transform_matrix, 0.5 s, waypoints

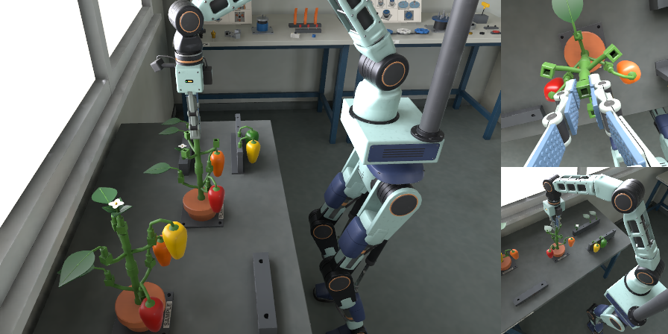R 563 167 292, 0 0 -100, 0 -100 0, 15. Base. Camera 473 1094 821, -5 -82 -58, -100 6 0
matrix: 1.000 -0.001 0.000 0.563 -0.001 -1.000 0.004 0.167 0.000 -0.004 -1.000 0.292; gripper: 0.015
base: 0.000 0.000 0.000

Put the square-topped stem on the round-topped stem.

matrix: 1.000 -0.006 -0.003 0.563 -0.006 -1.000 0.001 0.167 -0.003 -0.001 -1.000 0.296; gripper: 0.040
